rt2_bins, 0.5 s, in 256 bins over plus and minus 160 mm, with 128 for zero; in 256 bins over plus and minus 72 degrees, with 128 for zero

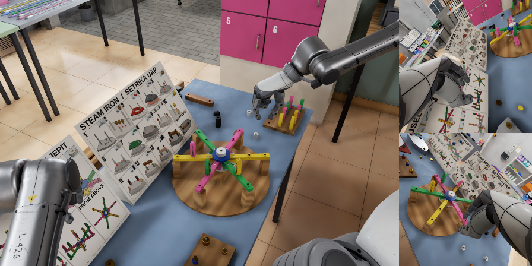R 595 -70 194, 1 2 -100, 45 89 2, 9, tips 16 32 134, 17 69 135, 7 47 80, -11 43 71. L 483 533 244, 0 0 -100, -92 40 0, 32, tips 15 -27 134, 25 -75 135, 7 -75 135, -11 -44 71. Base. Camera -8 464 804, 68 -34 -66, -46 -89 -2

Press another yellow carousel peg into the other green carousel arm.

0 164 64 125 127 129 97 233 128 128 128 128 128 128 128 128 128 128 128 128 128 128 128 128 128 128 176 128 128 128 128 128 128 128 128 128 128 128 128 128 128 128
